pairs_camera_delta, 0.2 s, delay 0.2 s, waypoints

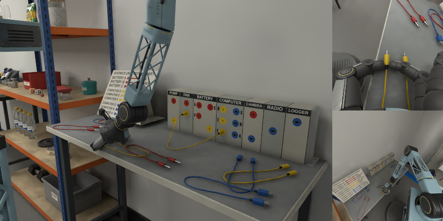R -270 142 1112, -55 49 67, 57 -36 74, 8, tips 0 -19 157, 30 121 161, 0 13 160, -30 125 157. Base. Camera 412, -1 -97 -24

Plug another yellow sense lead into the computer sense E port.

position x=+0 y=+1 z=+0 rotation rx=+0.1 ry=+0.0 rz=-0.1 grip=-8 thumb thumb_x=+0 thumb_y=+11 thumb_z=-6 index index_x=+0 index_y=+0 index_z=-1 middle middle_x=+0 middle_y=-19 middle_z=-11 ring ring_x=+0 ring_y=-4 ring_z=+3 | base forward=+0 left=+0 turn_left=+0.0
